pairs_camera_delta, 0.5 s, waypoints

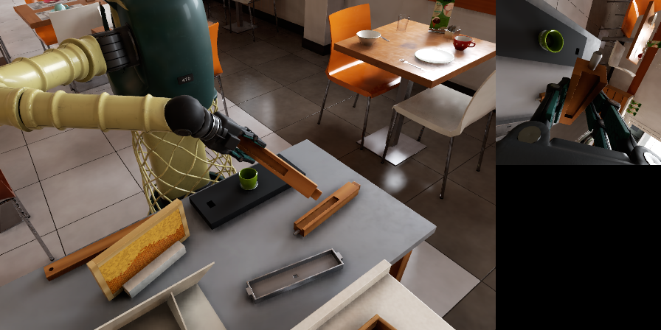R 7 -45 942, 62 27 73, 56 -81 -18, 40. Base. Camera 810, -5 -77 -64

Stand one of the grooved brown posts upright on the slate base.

position x=+19 y=-47 z=+11 rotation rx=+22.8 ry=+9.3 rz=+20.5 grip=-19 | base forward=+0 left=+0 turn_left=+0.0
